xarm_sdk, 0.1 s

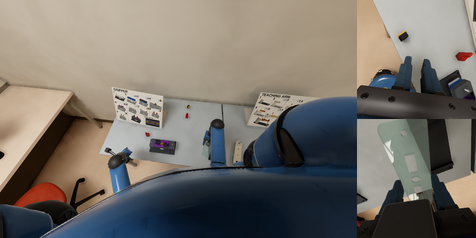R 294 -299 105, -20 11 -97, -60 -80 3, 54. L 384 268 126, 46 8 -88, 52 -83 20, 21. Base. Head -16 60. Camera 94 -18 948, 48 -13 -87, -27 -96 0
right.set_servo_cartesian([293.5, -299.1, 105.0, 178.2, 12.8, -37.3])
right.set_gripper_position(492)
left.set_servo_cartesian([384.3, 268.2, 125.8, 167.3, -25.1, 37.7])
left.set_gripper_position(188)
base.move(0.0, 0.0, 0.0)
head.move(-15.7, 60.2)

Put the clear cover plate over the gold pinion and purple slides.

right.set_servo_cartesian([315.7, -251.8, 118.9, 179.3, 11.7, -46.1])
right.set_gripper_position(401)
left.set_servo_cartesian([384.4, 268.2, 125.8, 167.4, -25.0, 37.6])
base.move(0.0, -0.2, 0.0)
